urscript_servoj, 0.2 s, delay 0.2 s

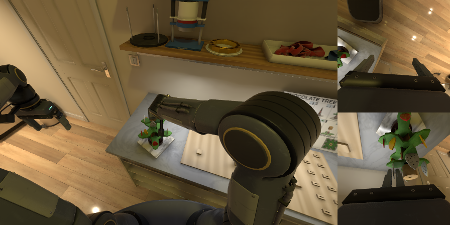R joints -60 36 -29 100 -32 32 53, 512 25 1098, 58 4 -82, -8 100 -1, 10. L joints 4 11 -25 78 -13 82 -28, 400 464 1163, 0 0 -100, 0 100 0, 110. Torso joints 570. Base. Camera 54 0 1586, 70 -2 -71, -3 -100 0
servoj([-1.0497, 0.6204, -0.5117, 1.7407, -0.5664, 0.5669, 0.9229]) # right
rq_move(232) # right
servoj([0.0672, 0.1936, -0.4439, 1.3695, -0.2267, 1.4300, -0.4837]) # left
rq_move(0) # left
set_torso([0.570])
set_base([0.000, 0.000, 0.0000])

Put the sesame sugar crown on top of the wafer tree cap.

servoj([-1.0496, 0.6039, -0.5039, 1.7242, -0.5596, 0.5977, 0.9066]) # right
set_base([0.000, 0.000, 0.0002])
